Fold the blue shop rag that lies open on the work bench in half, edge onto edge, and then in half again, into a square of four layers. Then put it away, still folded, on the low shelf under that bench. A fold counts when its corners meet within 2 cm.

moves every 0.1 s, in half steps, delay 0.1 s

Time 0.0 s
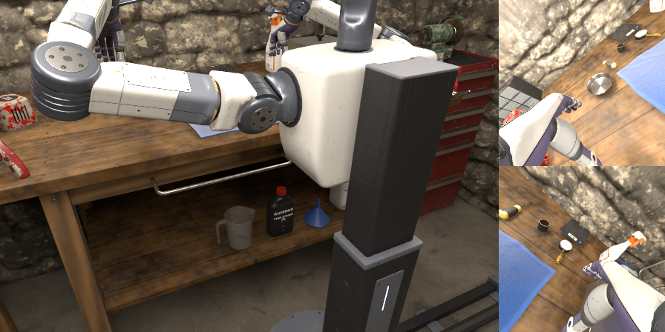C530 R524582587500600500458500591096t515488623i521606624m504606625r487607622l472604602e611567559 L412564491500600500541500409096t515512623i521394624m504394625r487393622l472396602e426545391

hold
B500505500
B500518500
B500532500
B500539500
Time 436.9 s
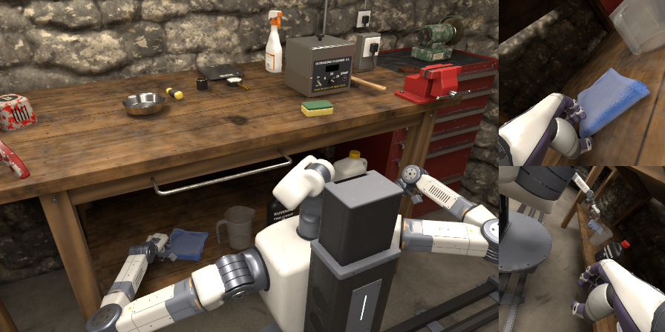C530 R612717514501600501400501509031t515524625i521570626m504569625r487570621l472572609e667675441 L410759521497595532484531406035t515478624i521428625m504428625r487427622l472425610e406712402

L502504506482498503500
hold
hold
hold
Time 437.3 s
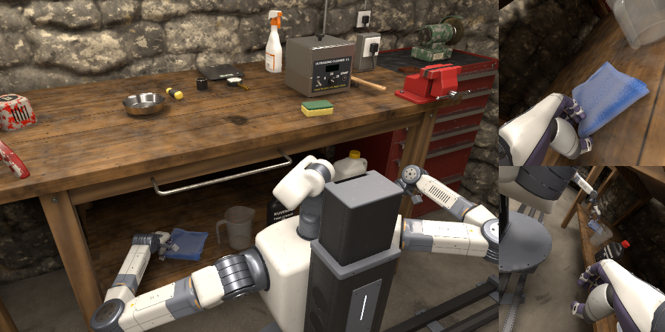C530 R612717514501600501400501508031t515524625i521570626m504569625r487570621l472572609e667675441 L410760522494598519484518403035t515478624i521428625m504429625r487427622l472425610e405715408

Lm500499500
hold
L500504500
hold
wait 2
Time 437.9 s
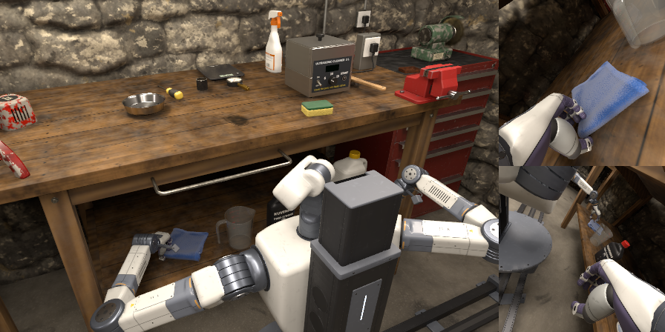C530 R612717514501600501400501508031t515524625i521570626m504569625r487570621l472572609e667675441 L410760522494598519484518403035t515478624i521428625m504428625r487427622l472425610e405715408

L499500496502502499500t500498500r500506500l500506500
L498500494506502498500t501493499i500503500m500501500
L498500492508502500500t500495500i500505500m500504500r500506500
L497500490510500499500t500496500r500504500l500504500
L497502490510500497500t500497500i500505500m500504500
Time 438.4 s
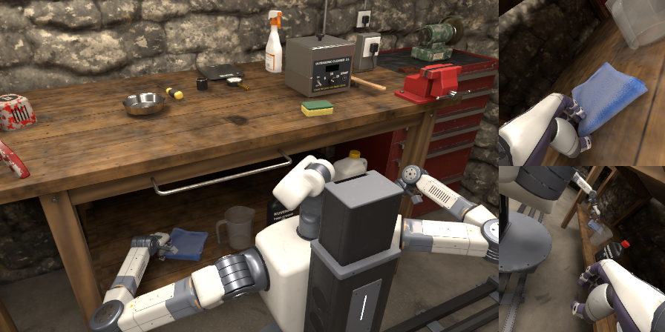C530 R612717514501600501400501509031t515524625i521570626m504569625r487570621l472572609e667675441 L410760521495597523483522404029t515474624i521430625m504429625r487433622l472431610e405713406

L498502492510500497500t500497500i500505500m500504500
Lm500504500
L499500498t500499500i500502500m499500500r500503500l500503500
Lt500494499i500504499m500501500r500504500l500504500
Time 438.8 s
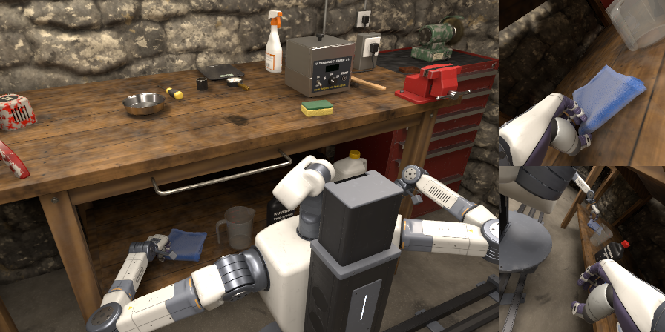C530 R612717514501600501400501509031t515524625i521570626m504569625r487570621l472572609e667675441 L409760520496596529484528405022t515471624i521435626m504434625r487436622l472434610e405712402

Lt501490497i500506498m500502499
Lt501489497i500507498m500503499
L499500498496500501500t500497499i500501499m500500499r500498500l500498500
L499500496492500502500t499509501i500494500m500495500r500491500l500491500
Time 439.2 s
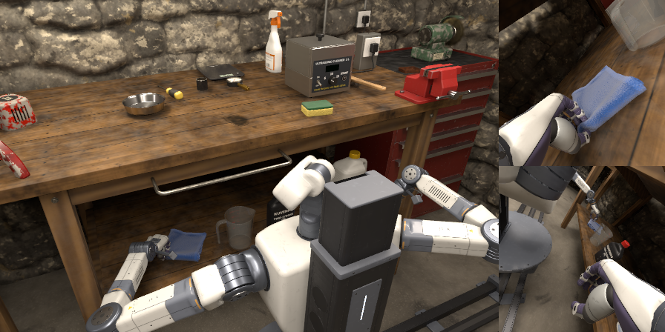C530 R612717514501600501400501509031t515524625i521570626m504569625r487570621l472572609e667675441 L409760520496596529484528405013t516464623i521438625m504435625r487439622l472437610e405712402

L498498494492500502500t499515502i500489501m500492501
L498494494494500502500t499515502i500490501m500492501r500491500l501491500
L499482496496500501500t500509501i500492501m500494501r500494500l500494500
L500472500494502500500t500503500i500496500m500498500
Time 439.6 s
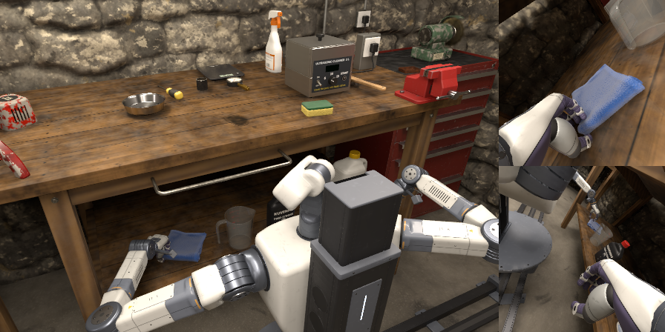C530 R612717514501600501400501508031t515524625i521570626m504569625r487570621l472572609e667675441 L409759519495597524483523404033t515476624i521429625m504428625r487430622l472428610e405711402

L496460507492508500500i500499500
L491454521489514499500i500501500m500501500
L486458549487522497500
L485468576485530498500i500501500
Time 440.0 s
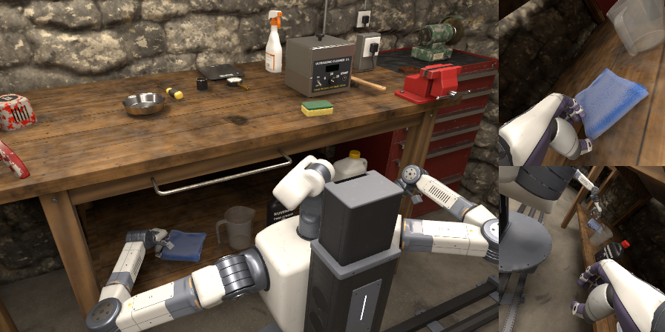C530 R612717514501600501400501508031t515524625i521570626m504569625r487570621l472572609e667675441 L408752520496598519478518404038t515479624i521426626m504426625r487427622l472425610e404711406

L488482594484534500500
L489490598484534502500
L491496591486534502500
L493500583488534503500
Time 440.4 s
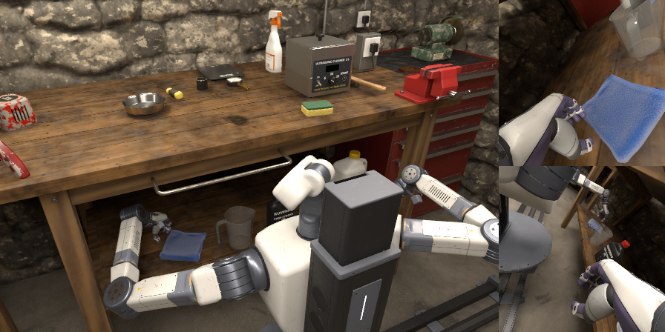C530 R612717514502600501400501508031t515524625i521570626m504569625r487570621l472572609e667675441 L405747537500600508457507410038t515479624i521426626m504427625r487427622l472425610e406717434

L494506570489534505500
L496510561491534506500
L497510551493530506500
L496510540495524505500
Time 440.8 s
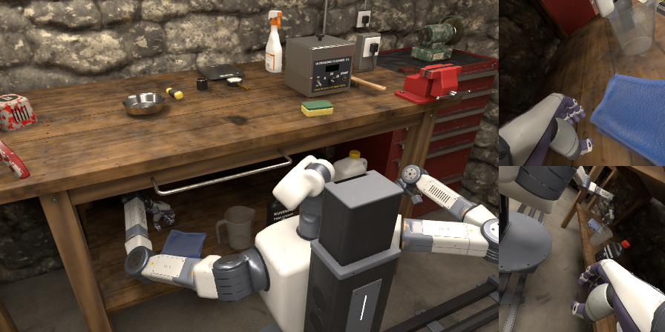C530 R612717514502600501400501508031t515524625i521570626m504569625r487570621l472572609e667675441 L405748553499600500436499424038t515479624i521426626m504427625r487426622l472425610e414711461

L497508528495518503500
L499506519497514503500
L499504511499508502500
hold
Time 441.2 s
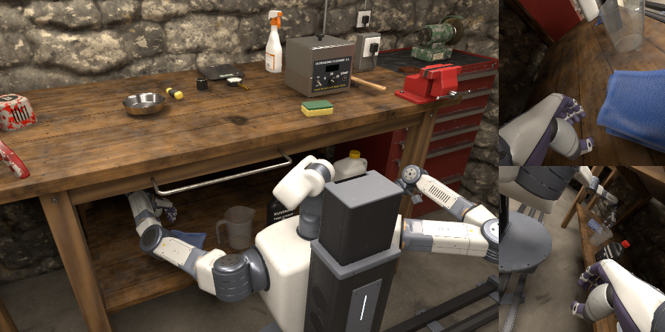C530 R612717514501600501400501508031t515524625i521570626m504569625r487570621l472572609e667675441 L404750559496600497425495434038t515479624i521426626m504427625r487426622l472425610e423703476

hold
hold
hold
L499500496500490500500i500501500r500503500l500503500
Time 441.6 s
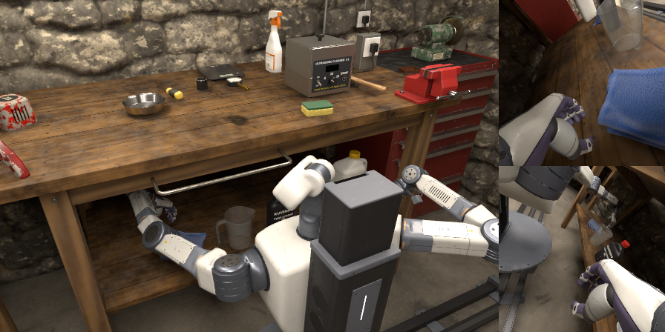C530 R612717514501600501400501508031t515524625i521570626m504569625r487570621l472572609e667675441 L404750560496600497424495435038t515479624i521426626m504427625r487426622l472425610e424702477

L500498494500480500500t500495499i500504499m500502499
L499498490500472500500t500497500i500503500m500503500
L501498489498466501500t500493499i500504499m500502500
L501500487498462501500t500500501i500501500m500502500
